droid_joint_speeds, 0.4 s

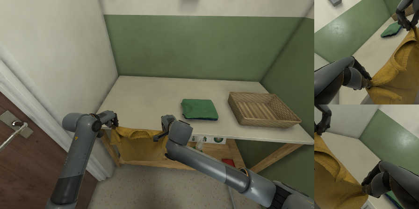R joints 28 33 -59 118 1 -73 60, 515 4 895, 17 5 -98, 95 27 17, 0, tips 15 39 124, 24 50 125, 6 51 125, -13 48 121. L joints -6 16 3 126 28 -74 -12, 512 279 895, 16 -5 -99, -93 32 -17, 0, tips 15 -40 125, 24 -54 126, 6 -52 126, -13 -47 121. Torso joints 671. Base. Head 6 43. Camera 132 8 1431, 73 7 -68, 10 -99 0

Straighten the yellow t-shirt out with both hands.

[0.01, 0.01, 0.01, 0.02, 0.02, -0.02, -0.01, 1.00, 0.000, 0.000, 0.000, 0.000, 0.000, 0.000, 0.000, 0.000, 0.000, 0.000, 0.000, 0.000, 0.01, 0.01, 0.01, 0.02, 0.01, -0.03, 0.01, 1.00, 0.000, 0.000, 0.000, 0.000, 0.000, 0.000, 0.000, 0.000, 0.000, 0.000, 0.000, 0.000, -0.084, 0.000, 0.000, 0.000, 0.00, 0.00]
